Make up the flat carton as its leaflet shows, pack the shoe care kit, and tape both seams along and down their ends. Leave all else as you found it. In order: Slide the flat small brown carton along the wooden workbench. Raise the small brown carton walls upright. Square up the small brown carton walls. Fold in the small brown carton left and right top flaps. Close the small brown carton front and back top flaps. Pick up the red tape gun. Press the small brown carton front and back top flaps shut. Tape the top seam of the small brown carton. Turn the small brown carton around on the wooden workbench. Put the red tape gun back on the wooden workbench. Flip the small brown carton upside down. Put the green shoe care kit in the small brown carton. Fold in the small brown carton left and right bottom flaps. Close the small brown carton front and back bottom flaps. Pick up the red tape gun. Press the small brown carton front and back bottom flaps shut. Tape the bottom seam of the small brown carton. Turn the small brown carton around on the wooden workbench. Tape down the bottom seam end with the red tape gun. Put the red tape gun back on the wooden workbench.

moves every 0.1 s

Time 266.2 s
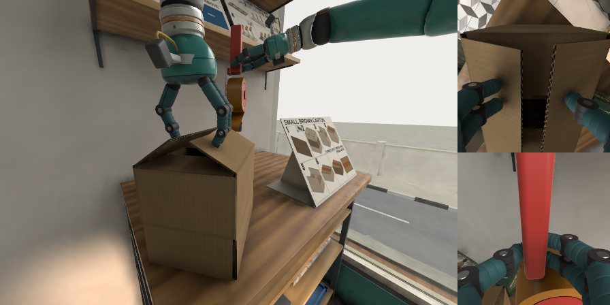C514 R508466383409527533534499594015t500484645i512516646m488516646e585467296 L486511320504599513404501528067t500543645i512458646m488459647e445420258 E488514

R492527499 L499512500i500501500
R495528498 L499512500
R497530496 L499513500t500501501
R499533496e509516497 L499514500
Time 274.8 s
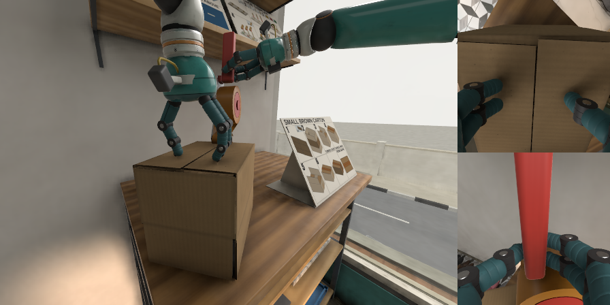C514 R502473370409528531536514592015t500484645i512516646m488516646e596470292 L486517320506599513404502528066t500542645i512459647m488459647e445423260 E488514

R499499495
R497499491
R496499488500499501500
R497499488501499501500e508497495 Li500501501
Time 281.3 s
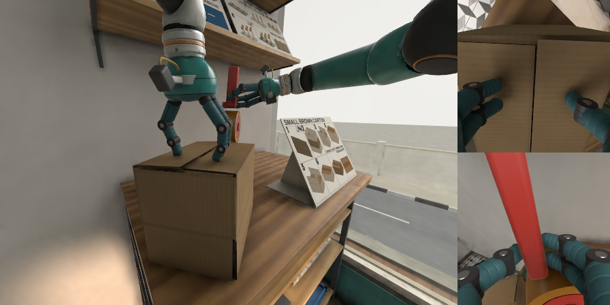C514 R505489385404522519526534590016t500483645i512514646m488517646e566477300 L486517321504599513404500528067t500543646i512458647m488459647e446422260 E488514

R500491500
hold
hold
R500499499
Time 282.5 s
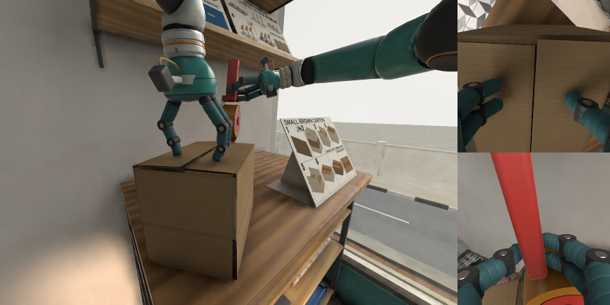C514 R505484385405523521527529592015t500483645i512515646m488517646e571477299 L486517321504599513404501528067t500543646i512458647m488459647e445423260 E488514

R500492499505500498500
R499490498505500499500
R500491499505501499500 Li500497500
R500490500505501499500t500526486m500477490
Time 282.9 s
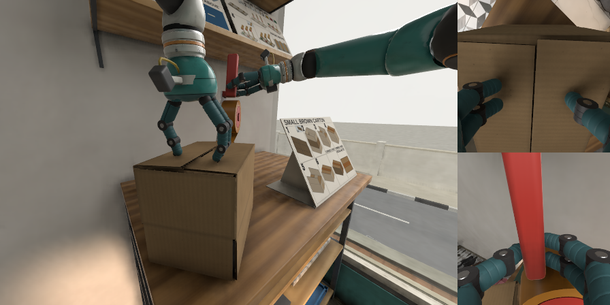C514 R505481384406523523528521594015t500483645i512515646m488516646e575477298 L486517321504599513404501528067t500543646i512458647m488459647e445423260 E488514

R500490500504500499500
R500489499502500500500
R500488499
R500488499501501500500 Lt500503500
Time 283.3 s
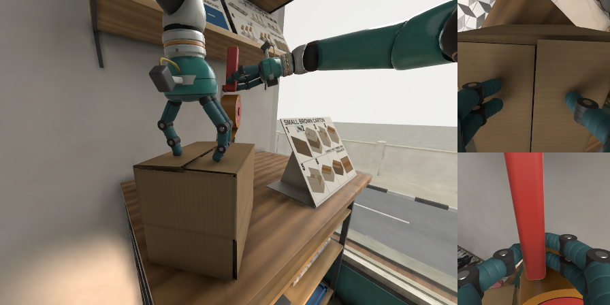C514 R505476384406523524528517594015t500483645i512515646m488516646e577475298 L486517321504599513404500528067t500543645i512458646m488459647e446422260 E488514

R500489499
R500490498 Li500497501
R500492496
R499495495500501500500
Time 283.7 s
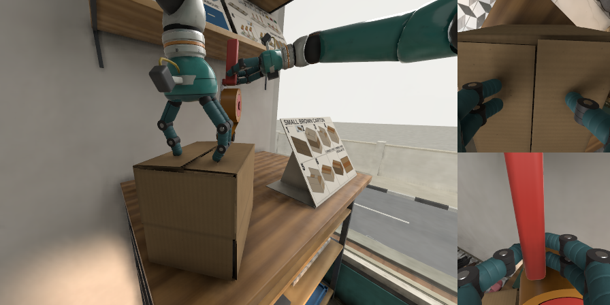C514 R504472383406523525529516594015t500483645i512515646m488516646e579474298 L486518321504599513404500528068t500543645i512458646m488459647e446422260 E488514

R498498494
R498498493499501501500e510506497
R498500493499501501500 Li500497501
R499503493499501500500
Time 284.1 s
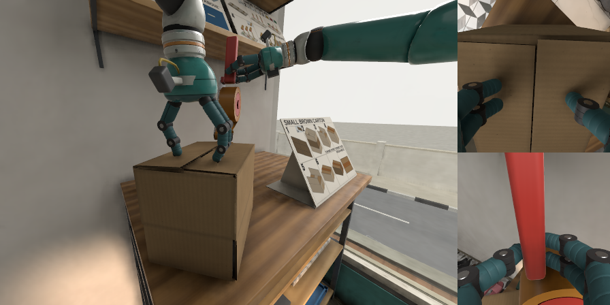C514 R504472380406523526531517594015t500483645i512515646m488516646e584476296 L486518321504599513404501528068t500543645i512458646m488459647e446423260 E488514

R499504493499501500500 Lt500502501
R499504493499501500500
R499504496499500500500
Lt500499500
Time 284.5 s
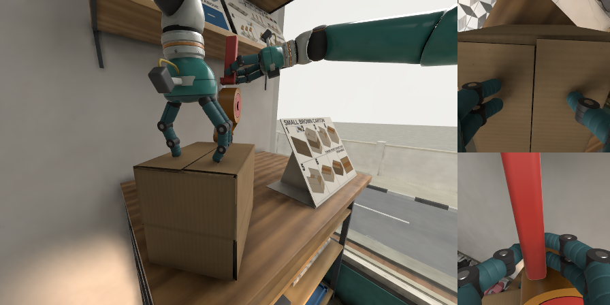C514 R503473377407523528532518593015t500483645i512515646m488516646e588477295 L486518321505599513404501528070t500545646i512458646m488459647e445423260 E488514

R499501500 Li500498501
Lt500498499i500502500m500502500
Lt500493499i500507500m500506500
Lt500490499i500510500m500508500
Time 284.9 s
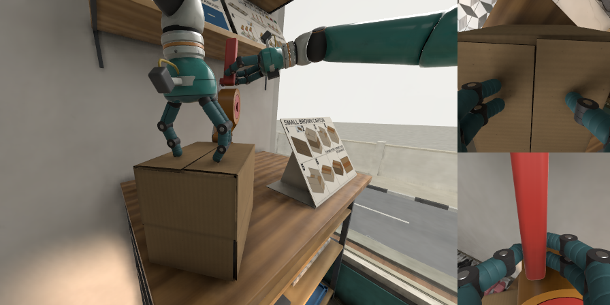C514 R503473377407523527532519593015t500484645i512516646m488516646e588477295 L486518321505599513404501528067t500543645i512458646m488461647e445423260 E488514

R501499500 Lt500492499i500507500m500504499
Lt500496500i500504500m500500499
Lt500501500i500502500m500497500
Lt500503501i500501501m500496501
Li500500501
Lt500504501m500498500
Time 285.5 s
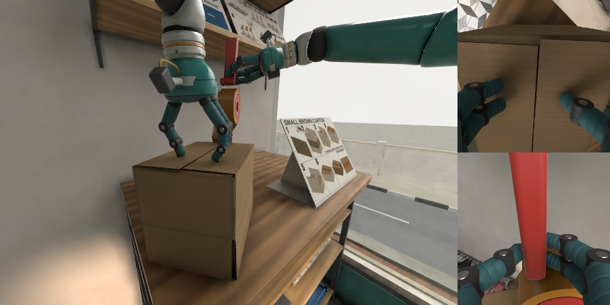C514 R503473377407523527532519593015t500484645i512516646m488516646e588477295 L486518321505599513404501528059t500537645i512460646m488461647e445423260 E488514

R500500500 Lm500498500
R500501498 Lt500504500i500499501
R500502496
R499502493t500525487i500478490m500478490 Lm500499500
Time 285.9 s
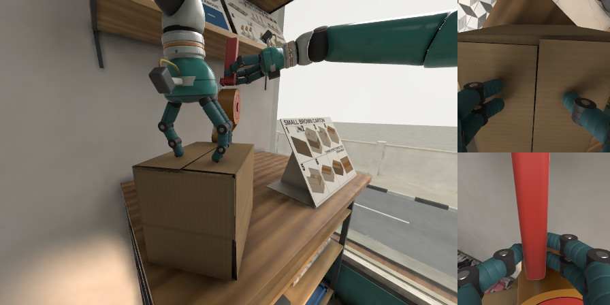C514 R503474375407523527532519593015t500484644i512516646m488516646e589478295 L486518321505599513404501528063t500540645i512460646m488460647e445423260 E488514

R498501492501500499500 Lt500502500
R498501490
R497501489
R497501489
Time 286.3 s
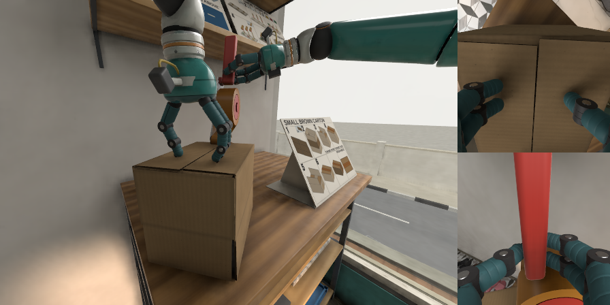C514 R502474371407524527532518593015t500484644i512516646m488516646e593478293 L486518321505599513404502528065t500541645i512460646m488460647e445423260 E488514

R497499489501500500500
R497500489
R497500489501500500500
R497500489
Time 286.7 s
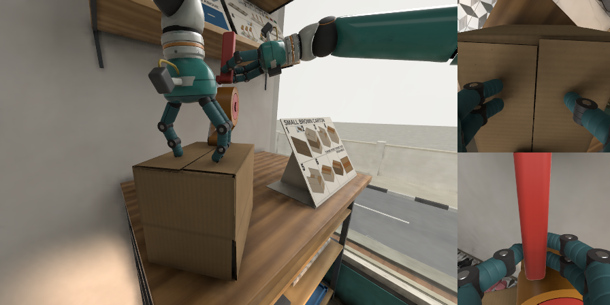C514 R501474366407523528532518593015t500484644i512516646m488516646e597479291 L486518321505599513404502528065t500541645i512460646m488460647e445423260 E488514

R497499489
R497499489
R496499490501500500500
R496499490
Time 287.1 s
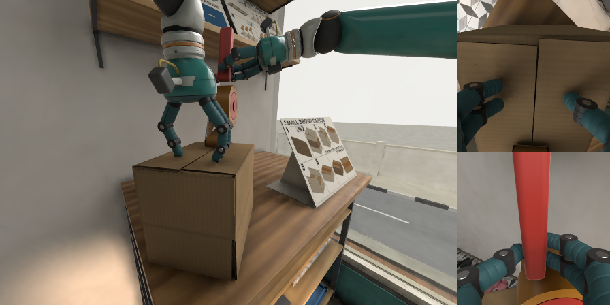C514 R499473361407523528532517593015t500484644i512516646m488516646e600478290 L486518321505599513404502528065t500541645i512460646m488460647e445423260 E488514

R497499489501500500500
R497500489
R497500489501500499500
R497500489
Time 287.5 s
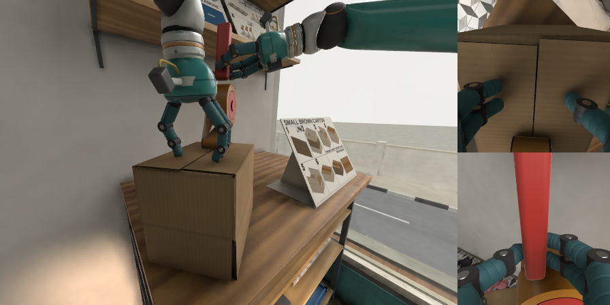C514 R498473356407524528533516593015t500484644i512516646m488516646e603477288 L486518321505599513404502528065t500541645i512460646m488460647e445423260 E488514

R497499492
hold
hold
R500500500
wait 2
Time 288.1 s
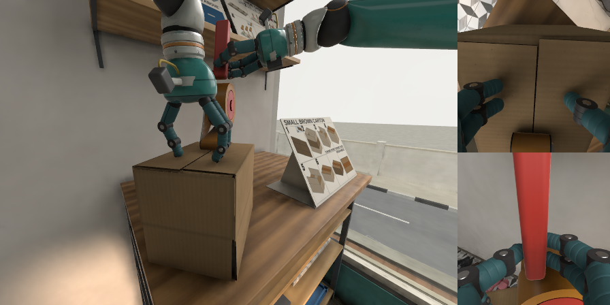C514 R497473355407524528532516593015t500484644i512516646m488516646e604477288 L486518321505599513404502528065t500541645i512460646m488460647e445423260 E488514

R500502501
R500503501
R500505500
R499505500m500479491
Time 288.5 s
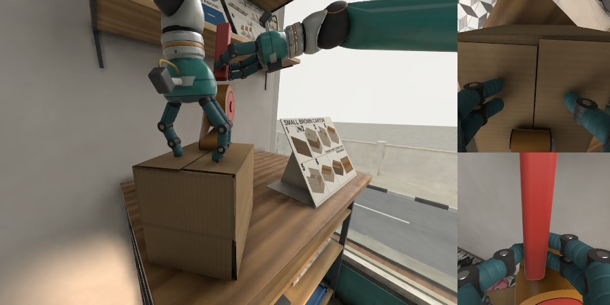C514 R497474355407524528532516593015t500484644i512516647m488516646e604477287 L486518321505599513404502528065t500541645i512460646m488460647e445423260 E488514

hold
R500502501501500500500
Ri500476489
hold
R499500500
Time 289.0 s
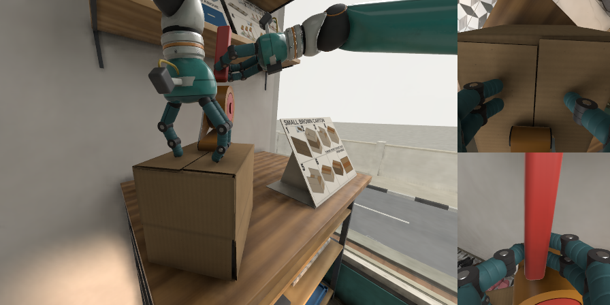C514 R497475355407523528532517593015t500484644i512517647m488516646e604478287 L486518321505599513404502528065t500541645i512460646m488460647e445423260 E488514

R499493500503500499500e501492500
R500487500506500498500
R502484504509500498500
R502487509510500498500
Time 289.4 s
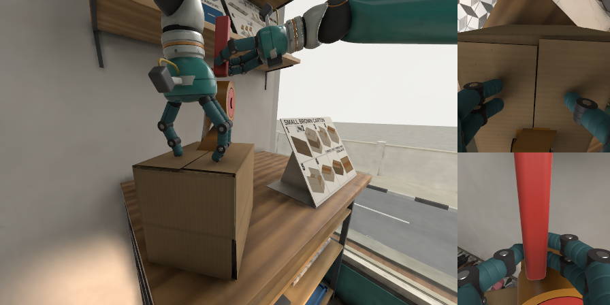C514 R498471355407524529532510594015t500484644i512516647m488516646e604475288 L486518321505599513404502528065t500541645i512460646m488460647e445423260 E488514

R503491513510500498500
R504495514510500497500
R505500513508500498500
R504504509505500499500
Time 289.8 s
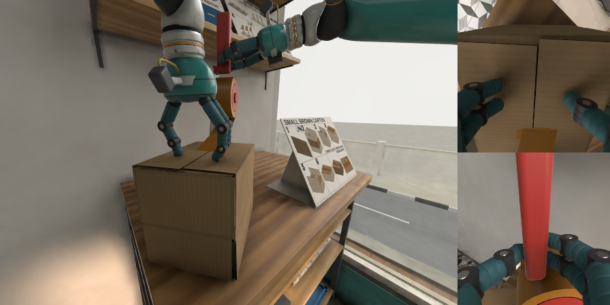C514 R499469361408523532532496595015t500484644i512516647m488516646e602476289 L486518321505599513404502528065t500541645i512460646m488460647e445423260 E488514

R501508504
R500507499502500500500
R499505498
hold
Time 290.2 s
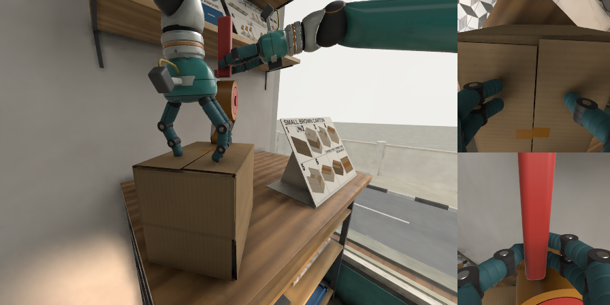C514 R500471361408522533532493594015t500484644i512517647m488516646e602478289 L486518321505599513404502528065t500541645i512460646m488460647e445423260 E488514

R499504500500500499500 Lt500501500i500499501m500499500
Li500498501
R500504500 L499503500t500503500i500497501m500498500
L499498500i500496501m500498500
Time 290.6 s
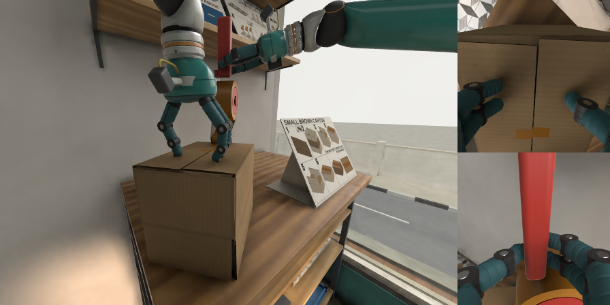C514 R500471361408522533533492594015t500484644i512517647m488516646e602477289 L486518321505599513404502528067t500543645i512459646m488459647e445423260 E488514

L499492500500501501500i500496501
L497492500501507500500
L495495501502514499500i500501500
L494499501501517498500
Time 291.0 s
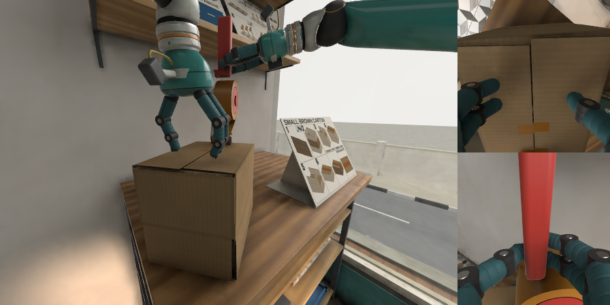C514 R500471361408522533532492594015t500484644i512517647m488516646e602477289 L485515321507599513407501538071t500544645i512456647m488458647e442422260 E488514

L494499502501517497500
L494500502500517497500
Rt500524489 L494499502501518498500
L494499502501517498500
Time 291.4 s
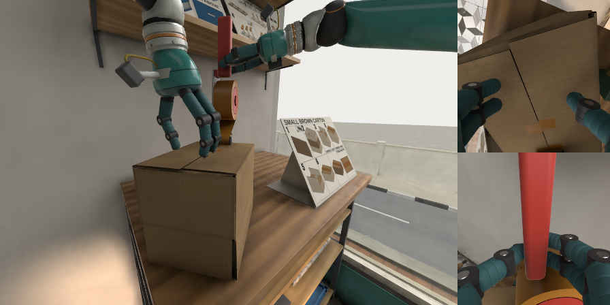C514 R500471361408522533532492594015t500484644i512517647m488516646e602477289 L482515321514598512421504561070t500544645i512457647m488458647e433425261 E488514

L493500502500517497500
L493500502500517497500
L494500502501517497500
L494500502501517498500
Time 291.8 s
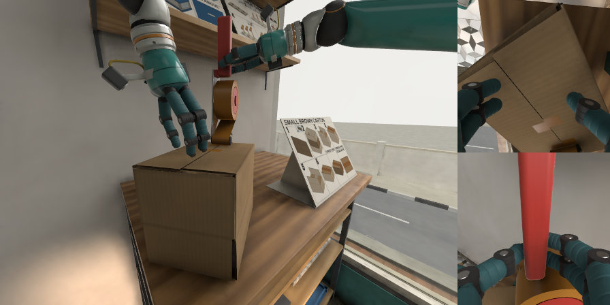C514 R500471361408522533532492594015t500484644i512516647m488516646e602477288 L480515322521598508439506579070t500544645i512457647m488458647e426430262 E488514

L494500502501517498500
L494500502501518497500
L494500502500518497500
L494500502500517497500
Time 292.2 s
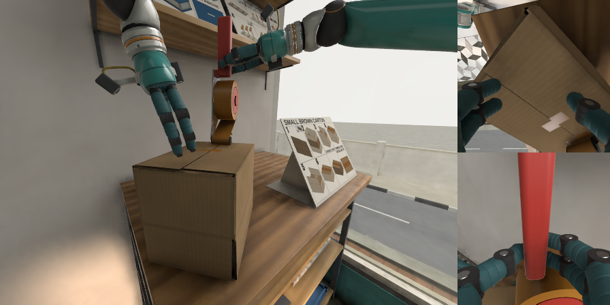C514 R500471361408522533532492594015t500484644i512516647m488516646e602477289 L477514323526597503463507592070t500544645i512457647m488458647e420435263 E488514

L495500502501517498500
Rt500524488i500476488 L494500502501517498500
L494500502501517497500
L493500502501517497500
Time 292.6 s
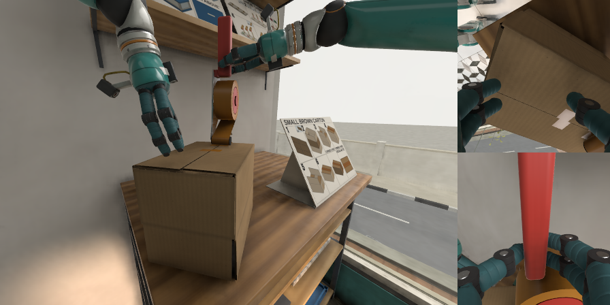C514 R500471361408522533532492594015t500484644i512516646m488516646e602477289 L475514323529596497488507599070t500544645i512457647m488458647e417440265 E488514

L494500502501517498500
L495500502500517498500
L495500501500517497500
L494500501501517497500
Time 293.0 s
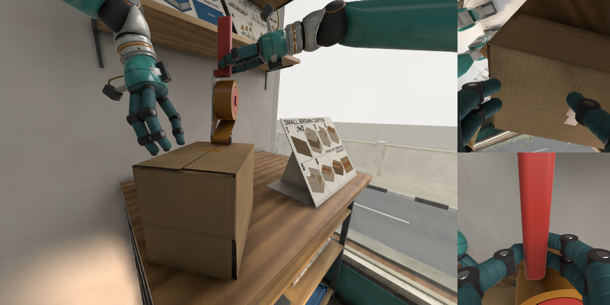C514 R500471361408522533532493594015t500484644i512516646m488516646e602477289 L473514324531595491511506599070t500544645i512457647m488458647e417445266 E488514

L494500502501516498500
L497507502500510499500
L500513501
L500513500
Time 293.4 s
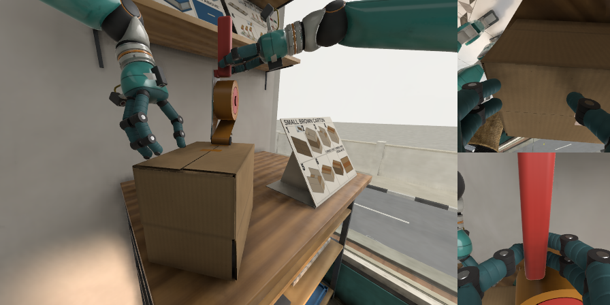C514 R500471361408522533533493594015t500484644i512516646m488516646e602477289 L471516324531594485529505595070t500544645i512457647m488458647e417449268 E488514

L499510500500500500500e501501501
L500507501
hold
Lt500500501
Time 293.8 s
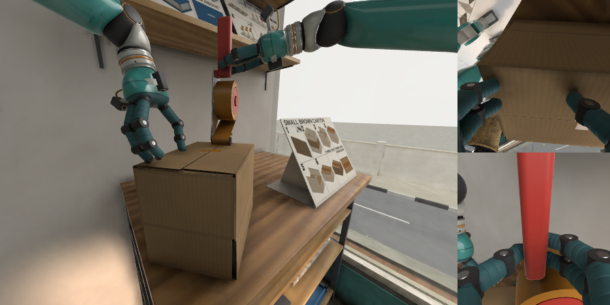C514 R500471361408522533532492594015t500484644i512516646m488516646e602477289 L471518325531594485529505595070t500544645i512456646m488458647e418449268 E488514

L499507500
R499504500
R498504496
R497504491
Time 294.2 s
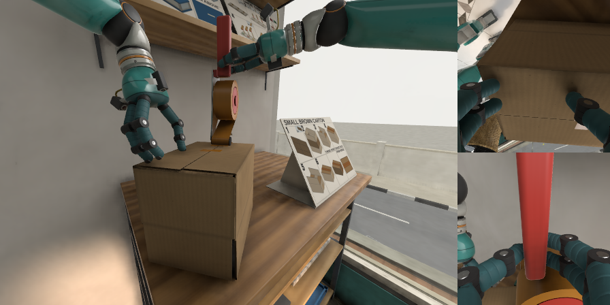C514 R499471360408522533532493594015t500484644i512516646m488516646e602477289 L471517325532594486529505596070t500543646i512456646m488458647e418449268 E488514

R496505489
R496504489
R496505488501500499500 Lt500501500i500502501
R496504488
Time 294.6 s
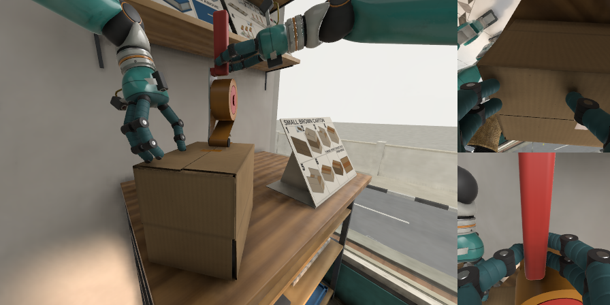C514 R498471355408522534533492594015t500484644i512516646m488516646e605476287 L471517325532594486529505596070t500544646i512456646m488458647e418449268 E488514

R496505487 Li500503501
R496505487
R496504487e506492496
R496504488
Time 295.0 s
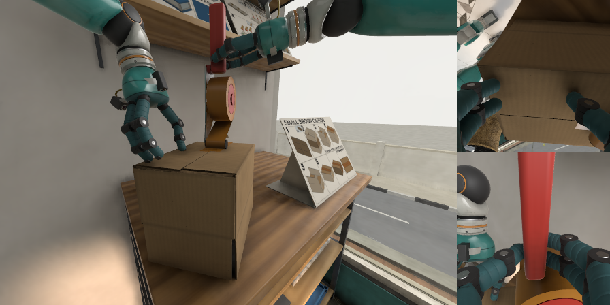C514 R496471349409522534533491594015t500484644i512516646m488516646e607473285 L471517324531594485529505596070t500544645i512457646m488458647e418449268 E488514

R496504488
R496504488
R496503487 Lt500501501
R496503487
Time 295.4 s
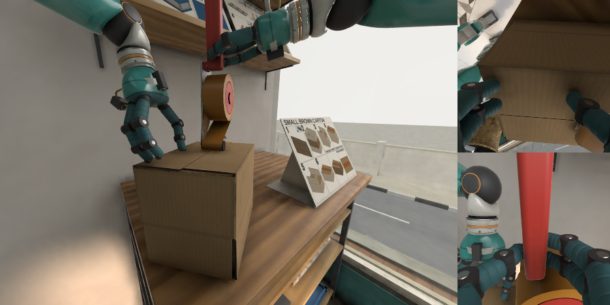C514 R494471343408522534533491594015t500484644i512516646m488516646e609470284 L471517324531594486529505596070t500544646i512456647m488458647e418449268 E488514

R496503487501500499500 Li500503501
R496503488
R495504488
R495504488501500499500
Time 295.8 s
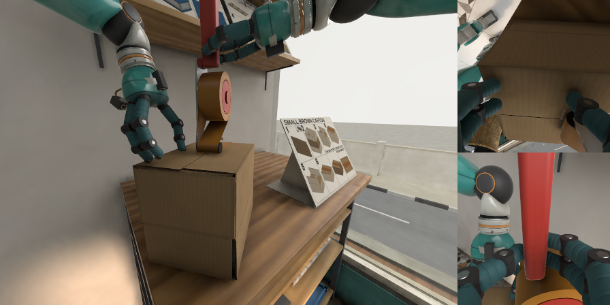C514 R492471338409522534533490594015t500484644i512516646m488516646e611466282 L471517324531594486529505596070t500544646i512457647m488458647e418449268 E488514

R496504487e503486496 Lt500501500
R496504485501500499500
R496505485501500499500
R496505486 Li500504500
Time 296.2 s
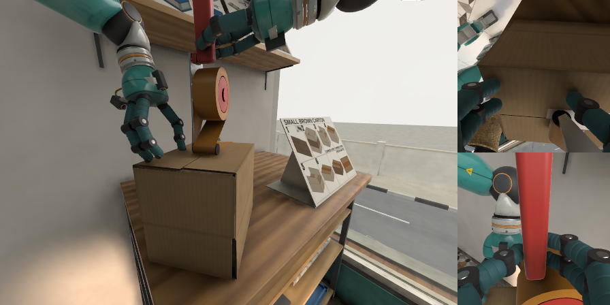C514 R491470332409521535533488594015t500484644i512516646m488516646e612460281 L471517324531594486529505596070t500544646i512457647m488458647e418449268 E488514

R496505487501499499500e501492497 Lt500502499
R496505487
R496506487501500499500
R496506488e501504500 Lt500501500
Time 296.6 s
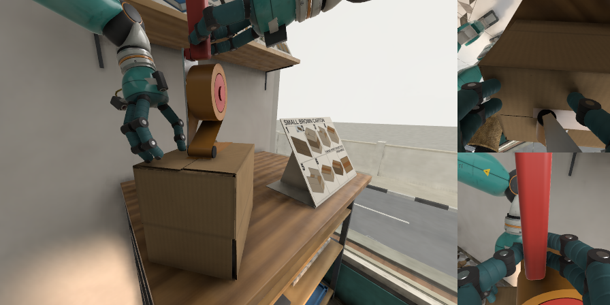C514 R489470326409521535532485593015t500484644i512516646m488516646e613459280 L471517324531594485529505595071t500545645i512457646m488458647e418449268 E488514

R496506488500500499500
R496506488500500499500 Lt500500501
R496506488500500499500
R496506488500500499500
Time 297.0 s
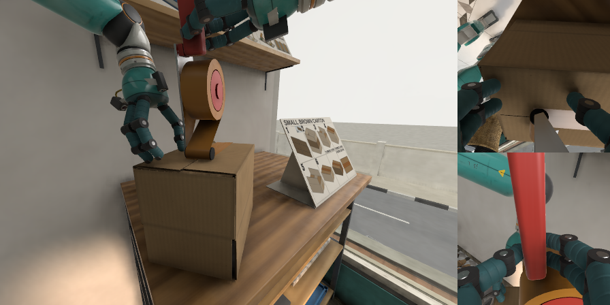C514 R487471320409521535532483593015t500484644i512516646m488516646e613461280 L471518324531594485529505595070t500545645i512457646m488458647e418449268 E488514

R496505488500500499500
R496505487500500499500
R496505486500500499500 Li500503501
R496505486
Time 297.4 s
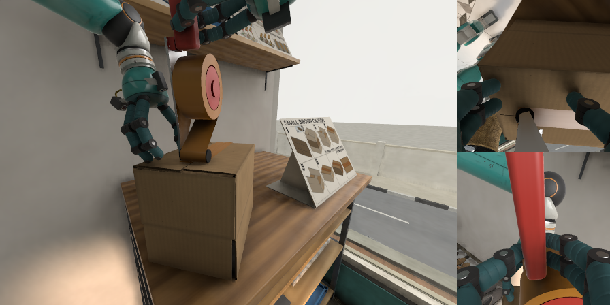C514 R486471315409521536532481593015t500484645i512516646m488516646e613464281 L471517324531594486529505596070t500544645i512457646m488458647e418449268 E488514

R496505487500500500500
R496505488
R497504493
R499504498
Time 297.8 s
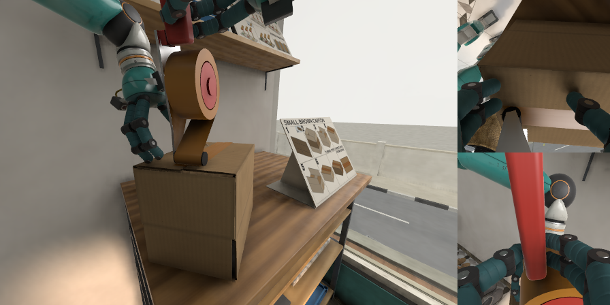C514 R485471310409521536532479593015t500484645i512516646m488516646e612467282 L471517324531594485529505595070t500544646i512457647m488458647e418449268 E488514

hold
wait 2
R499504502499500499500 L498507502 B499502497
R497504504499499499500 L496507503500499500500 B497504494
R495504506499498500500 L494507504500498500500t500501500i500504500 B495506490
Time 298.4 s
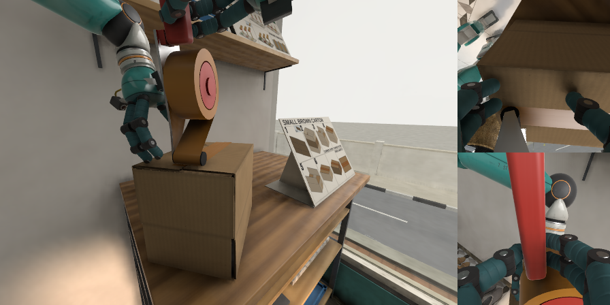C514 R484471310409521536531479593015t500484645i512516646m488516646e611466281 L471517325531594485529505596070t500543646i512456647m488458647e418449268 E488514

R494504507499498500500 L492507505500497500500 B494507487
R494504508498497500500 L492507505500496500500 B492509484
R494504510498496500500 L491507506500496500500 B491510482
R493504509499496499500 L490507506500496500500i500505500 B491511481
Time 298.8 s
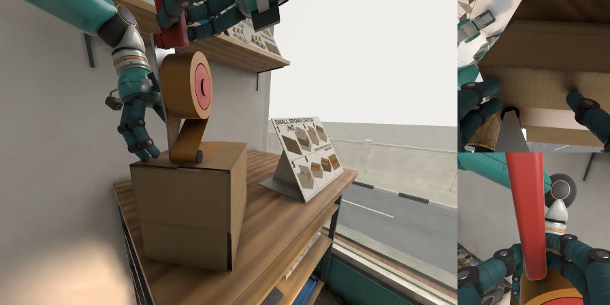C514 R482471313407521531526480594015t500484645i512515646m488516646e610464283 L468518327532594487524505597070t500544645i512457646m488458647e417450268 E488514

R493504509499497499500e493488503 L490507506500496500500 B491511481
R493504509499497500500 L490507506500496500500 B492510482
R494504508499497500500 L491507506500496500500 B493509485
R496504508 L493507505 B494507488
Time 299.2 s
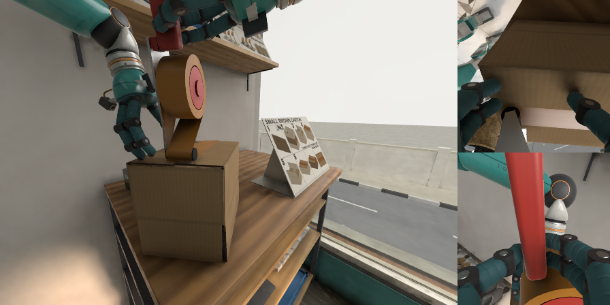C514 R479470316406521526522479595015t500484645i512515646m488516646e607459284 L464517329533594489519505598070t500545645i512457646m488458647e416451268 E488514

R497504506498499500500 L495507504500498500500t500499501i500504501 B496505491
R498504504498499500500 L497507502 B498503495
hold
hold
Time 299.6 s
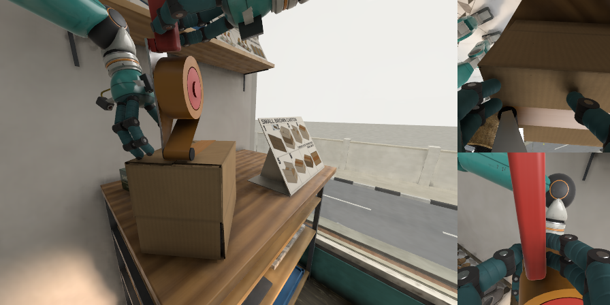C514 R478470317405521525520480596015t500484645i512516646m488516646e606456284 L463517330533594490517505598070t500544646i512457647m488458647e416451268 E488514

Lt500499500
hold
hold
R499500501500500500500e500505501 L500501501
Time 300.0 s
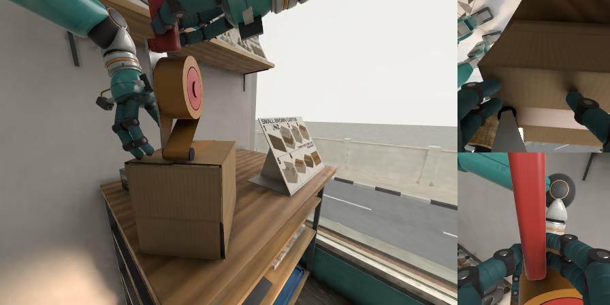C514 R478470317405521525520480596015t500484645i512516646m488516646e606456284 L463517330533594490517505598070t500544646i512457647m488458647e416451268 E488514

Re501515503
Re500523504
Re500527505 Lt500500499
Re499529505 Li500502500
